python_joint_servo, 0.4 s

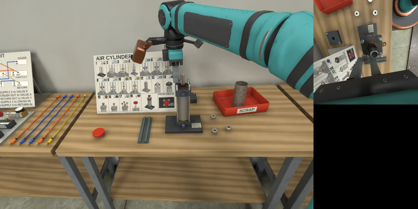R joints -16 -2 90 0 92 -63, 609 159 227, 0 0 -100, -98 19 0, 22. Base. Camera -18 317 539, 83 -10 -56, -17 -98 -9
arm.servo_j([-0.282, -0.040, 1.570, 0.000, 1.606, -1.102])
arm.gripper.move(0.022)
base.move(0.000, 0.000, 0.000)

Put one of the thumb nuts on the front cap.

arm.servo_j([-0.277, -0.037, 1.570, 0.000, 1.604, -0.062])
arm.gripper.move(0.016)
